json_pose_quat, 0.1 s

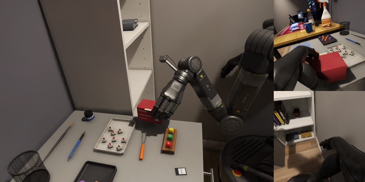R 303 43 315, -26 46 -85, 96 17 -21, 96, tips 15 -12 123, 21 106 124, 4 106 125, -13 107 122, -28 104 102. L 226 596 380, 19 51 -84, 66 -70 -27, 58, tips 15 -8 124, 21 -81 125, 4 -81 125, -13 -83 122, -28 -79 110. Camera -248 901 808, 77 -38 -51, -49 -87 -10
{"right": {"position": [0.303, 0.043, 0.315], "rotation": [0.263, -0.638, -0.718, -0.088], "gripper": 0.096, "thumb": [0.015, -0.012, 0.123], "index": [0.021, 0.106, 0.124], "middle": [0.004, 0.106, 0.125], "ring": [-0.013, 0.107, 0.122], "little": [-0.028, 0.104, 0.102]}, "left": {"position": [0.226, 0.596, 0.380], "rotation": [0.215, -0.904, -0.323, -0.181], "gripper": 0.058, "thumb": [0.015, -0.008, 0.124], "index": [0.021, -0.081, 0.125], "middle": [0.004, -0.081, 0.125], "ring": [-0.013, -0.083, 0.122], "little": [-0.028, -0.079, 0.110]}}

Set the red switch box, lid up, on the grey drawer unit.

{"right": {"position": [0.304, 0.043, 0.315]}, "left": {"position": [0.219, 0.602, 0.362], "rotation": [0.219, -0.901, -0.330, -0.176], "gripper": 0.043, "thumb": [0.015, -0.027, 0.123], "index": [0.021, -0.073, 0.124], "middle": [0.004, -0.077, 0.124], "ring": [-0.013, -0.080, 0.122], "little": [-0.027, -0.079, 0.110]}}
